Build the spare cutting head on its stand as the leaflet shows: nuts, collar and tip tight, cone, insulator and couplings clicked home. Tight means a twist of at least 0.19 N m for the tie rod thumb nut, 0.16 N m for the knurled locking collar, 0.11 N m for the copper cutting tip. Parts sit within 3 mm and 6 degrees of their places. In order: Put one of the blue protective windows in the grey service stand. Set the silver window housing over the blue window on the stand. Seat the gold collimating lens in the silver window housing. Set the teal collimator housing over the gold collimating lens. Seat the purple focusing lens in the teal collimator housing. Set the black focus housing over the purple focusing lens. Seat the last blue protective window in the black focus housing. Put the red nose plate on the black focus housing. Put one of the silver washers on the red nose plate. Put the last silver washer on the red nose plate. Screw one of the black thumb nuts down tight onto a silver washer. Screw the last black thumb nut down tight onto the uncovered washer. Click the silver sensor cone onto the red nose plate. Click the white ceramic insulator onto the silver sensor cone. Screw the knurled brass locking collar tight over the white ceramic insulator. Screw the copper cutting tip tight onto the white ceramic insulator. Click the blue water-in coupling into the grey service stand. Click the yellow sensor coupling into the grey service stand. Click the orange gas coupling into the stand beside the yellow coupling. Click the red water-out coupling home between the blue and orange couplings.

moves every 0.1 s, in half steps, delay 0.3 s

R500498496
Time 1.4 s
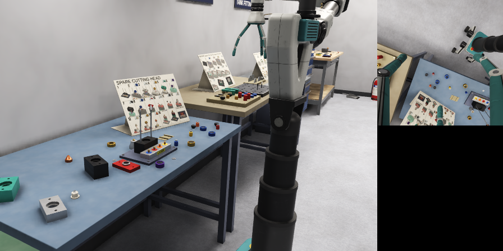C517 R581533670500600500441500420175t500404700i583548700m417548700e668468654

hold
R496498493498498501500
R492500486495496503500e505510501
R485504479492494507500e504508500
R478508471487492510500e506508499
R472508461483490515500e506508499
R465510453480488517500e509510499
R458508444475486521500e509510499
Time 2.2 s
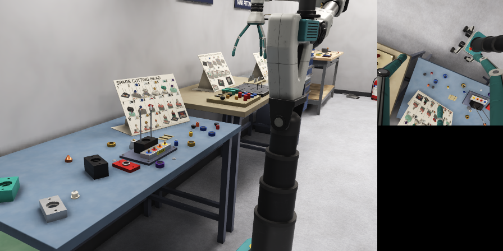C517 R580534668499600497442497419175t500404700i583548700m417548700e667468654

R450508439473486525500e509512499
R444504436470486532500e511514498
R437498433467488535500e514512496
R431492434465492539500e516510495
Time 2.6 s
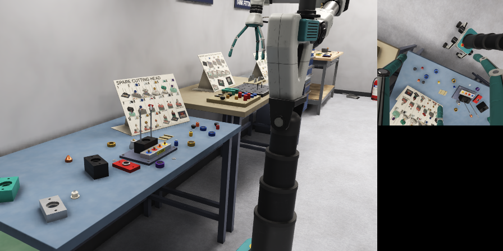C517 R573536660489598485449481416175t500404700i583548700m417548700e668468654

R425484440464498545500e513510495
R419478450463504547500e515510494
R417472465465510551500e517510493
R415468485468518552500e516508491
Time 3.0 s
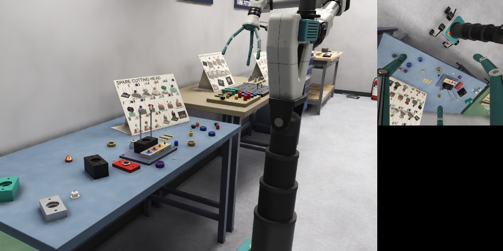C517 R563536649475592468459461418175t500404700i583548700m417548700e668468653

R415468509470528552500e517508490
R418474534474538550500e517510490
R425486565482546548500e517510490
R437504590490550543500e518514492
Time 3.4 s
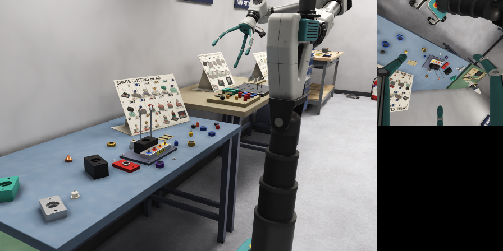C517 R549531642452574453471436429175t500404700i583548700m417548700e670468652

R455526605503548537500e518518494
R472544602517540529500e515524498
R485556588532530523500e513526502
R491560568542516517500e509530507
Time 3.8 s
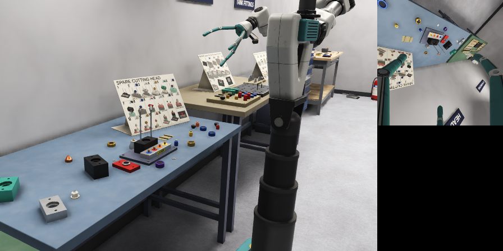C517 R534526651425551459476421444175t500404700i583548700m417548700e672469651

R493558548549506513500e505530509
R492558530556496509500e500530512
R491554517560490507500e498534513
R490552506563484505500e501536513
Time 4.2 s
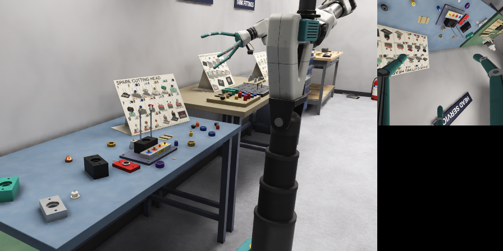C517 R529534668412543480478425438175t500404700i583548700m417548700e673472652

R489550497565480504500e501538513
R489550493567476503500e495534515
R490550487566474501500e496538514
R492554486566472498500e496536514
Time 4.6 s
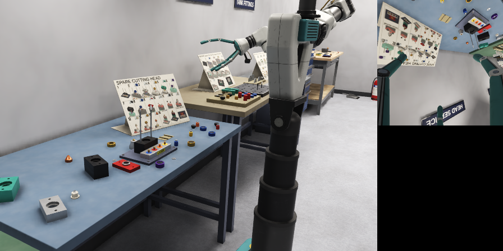C517 R528543673410543489484447417175t500404700i583548700m417548700e673478654

R494556485565472496500e492536514
R494556485564472495500e494536513
R495560487561472494500e494538513
R497566495558476489500e494542513
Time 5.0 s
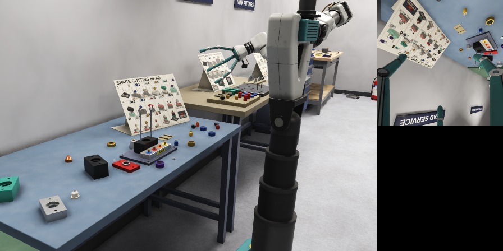C517 R526552672411545493498480402175t500404700i583548700m417548700e672484656

R501576513548488479500e492552514
R507576535526510469500e488556514
R517570553498534462500e489554513
R527554561472556461500e487546513
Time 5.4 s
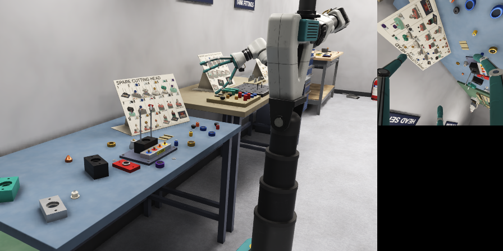C517 R526563671414550496513514402175t500404700i583548700m417548700e671491659

R535542559456570461500
R540528548448578463500
R544520535446580467500
R547512521448580468500
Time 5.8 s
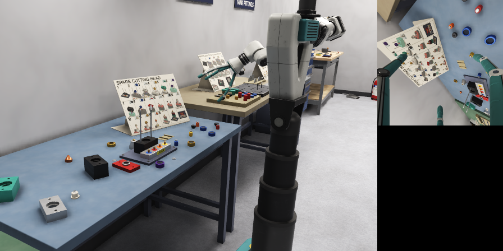C517 R528575680425565509504518402175t500404700i583548700m417548700e669500661

R549504508451578468500
R547498498456572468500
R548492488458568469500
R547488482464562470500
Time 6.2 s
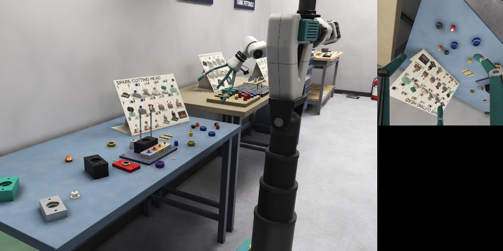C517 R536581688444581515462491408175t500404700i583548700m417548700e666505663

R547482477468556470500e474506515
R546480475473550470500e476498514
R543476475478546471500e476496514
R540476474482540473500e481496511
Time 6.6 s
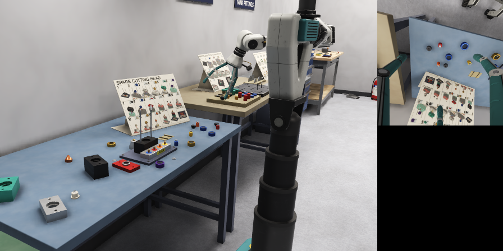C517 R545581687464593512428481434175t500404700i583548700m417548700e662508666

R538474473485536474500e483498510
R534472475487530478500
R529474478491526480500
R527476482492522482500
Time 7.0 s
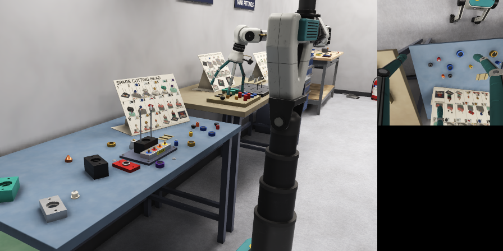C517 R554579683482598506410486458175t500404700i583548700m417548700e658508668

R521480485494516485500
R516482488496512489500
R511486491498508492500
R508490493499506494500
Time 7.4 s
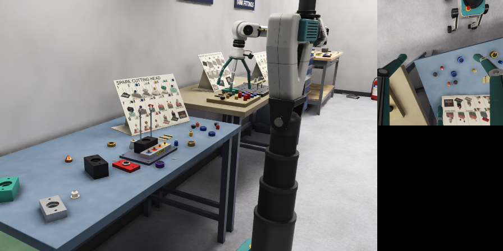C517 R560575680494600502404495473175t500404700i583548700m417548700e655508669

hold
hold
hold
hold
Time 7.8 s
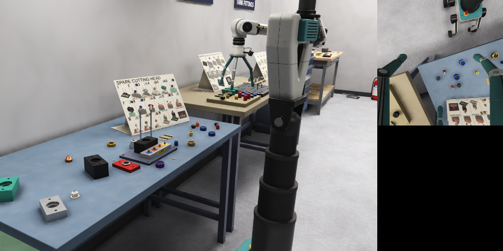C517 R562573678499600500402499479175t500404700i583548700m417548700e654508670

hold
R500496496
R500496493
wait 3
R492504498500504500500t500502500i499499500m501499500
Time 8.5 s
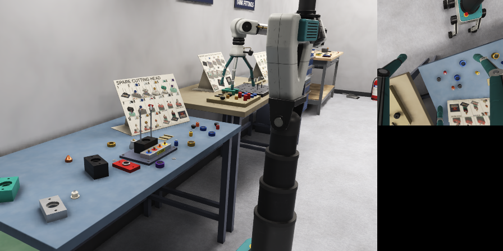C517 R563573678500600500402500480175t500404700i583548700m417548700e653508670

R486514499500506500500t500507500i494497500m506497500
R477524500500510500500t500512500i490494500m510494500
R470532501501514502500t500512500i490494500m510494500
R462538502501518502500t500511500i491495500m510495500
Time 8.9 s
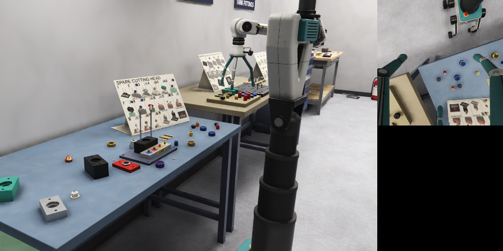C517 R562573678500600500402500481175t500405700i582547700m418547700e653508670

R457546502501520502500t500511500i490495500m510495500e465516511
R453552502500522500500t500511500i490495500m510495500e459522513
R450556502500524500500t500511500i491494500m509494500
R448556503503524501500t500511500i491494500m509494500
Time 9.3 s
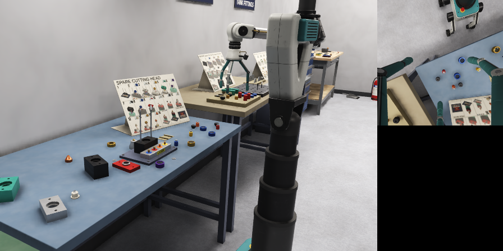C517 R557579678500600500401500488147t500421700i570540700m431540700e649511671

R448558503503524501500t500511500i491494500m509494500
R448558503501524502500t500511500i490495500m510494500
R448558503501526502500t500511500i490495500m510494500
R449558504501526502500t500511500i490494500m510494500
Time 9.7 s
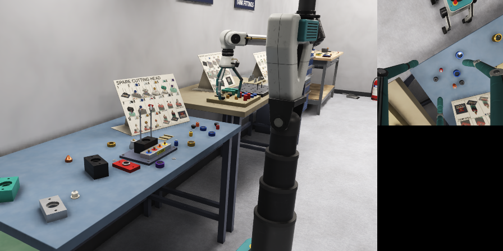C517 R549588679500600500400500501118t500435700i557533700m443533700e641515674

R448558503501524502500t500512500i490494500m510494500
R450560502500524500500t500512500i490494500m510494500
R450560502502524499500t500512500i490494500m510494500
R451560503503524501500t500512500i490494500m511494500
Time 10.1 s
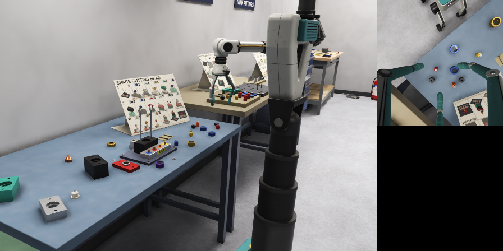C517 R540598680500600500401500516090t500450700i545526700m455526700e633521675

R453558502503524501500t500505500i490494500m510495500
R457556502501524502500t500505500i495497500m505498500
R462554502501522502500
R468552500501520502500t500508498i493496498m507496498
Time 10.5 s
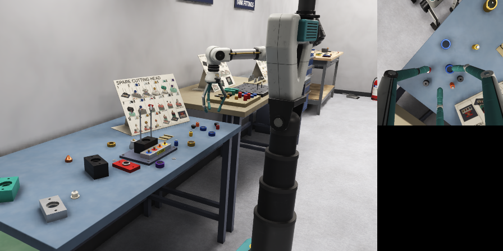C517 R532608681500600500404500529060t500465700i533519700m468518700e624528675

R472546500501518502500t500501500i498499500m501499500
R479540501501516502500t500499500
R483536498500512500500
R488530500502510499500
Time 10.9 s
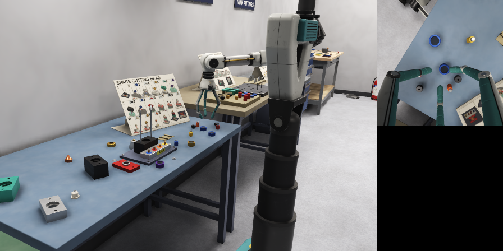C517 R526617682500600500409500540046t500471699i526515699m475515699e618533674

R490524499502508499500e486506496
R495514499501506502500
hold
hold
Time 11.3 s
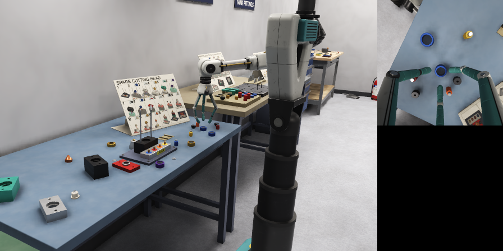C517 R523623682500600500412500547050t500468699i527515700m473516700e614537673

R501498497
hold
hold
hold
